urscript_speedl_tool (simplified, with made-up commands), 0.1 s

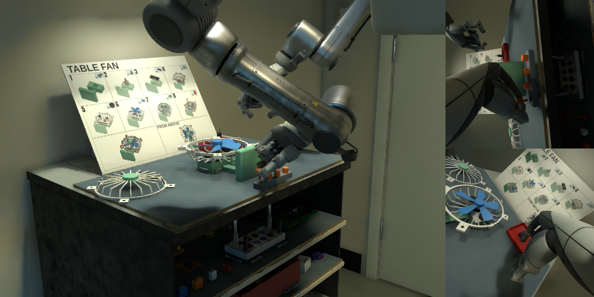R 97 233 1243, -1 100 0, -98 -1 22, 22, tips 15 24 122, 17 78 123, 7 47 80, -11 44 71. L 71 304 970, -73 68 -5, 7 0 -100, 2, tips 17 -37 122, 19 -63 124, 7 -47 73, -11 -45 65. Camera 346, 0 25 97, 100 2 0

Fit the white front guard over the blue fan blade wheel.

right: speedl(in_tool([0.000, 0.000, 0.000, 0.00, 0.00, 0.00]), a=5)
right: rq_move(200)
right: set_thumb([0.000, 0.000, 0.000])
right: set_index([0.000, 0.000, 0.000])
right: set_middle([0.000, 0.000, 0.000])
right: set_ring([0.000, 0.000, 0.000])
left: speedl(in_tool([0.014, -0.001, 0.014, 0.00, 0.00, 0.00]), a=5)
left: rq_move(254)
left: set_thumb([0.000, 0.000, 0.000])
left: set_index([0.000, 0.000, 0.000])
left: set_middle([0.000, 0.000, 0.000])
left: set_ring([0.000, 0.000, 0.000])
